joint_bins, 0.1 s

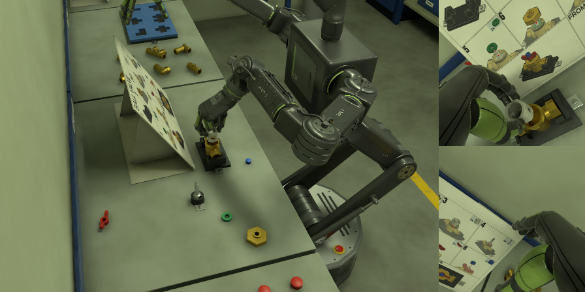R joints 120 30 -74 69 -100 99 -143, 559 -186 334, 0 0 -100, 100 0 0, 96, tips 15 -12 123, 21 106 124, 4 106 125, -13 107 122, -28 104 102. L joints 105 44 -86 125 70 -89 80, 441 126 107, 0 0 -100, -100 0 0, 25, tips 15 -27 124, 23 -67 125, 6 -67 126, -10 -42 56, -22 -41 51. Torso joints 305. Base. Camera 694 1108 928, -20 -73 -66, -96 28 -1

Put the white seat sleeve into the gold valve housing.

128 128 128 128 128 128 128 255 128 128 128 128 128 128 128 128 128 128 128 128 128 128 128 124 127 126 130 123 129 132 27 128 128 128 128 128 128 128 128 128 128 128 128 128 128 128 128 128 128 128
